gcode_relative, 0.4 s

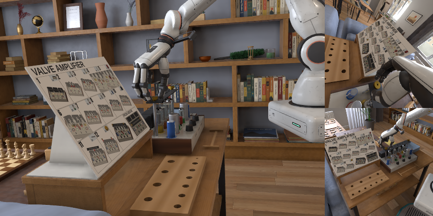R 607 -133 994, 0 -1 -100, 89 46 0, 36, tips 21 38 176, 34 95 178, 9 96 178, -14 57 94, -31 55 85. Base. Camera 700 1028 1178, -10 -98 -20, -99 12 -6

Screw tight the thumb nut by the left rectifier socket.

G91 G1 X1.8 Y-1.2 Z0.2 A-0.2 B-0.2 C33.8 S36.6
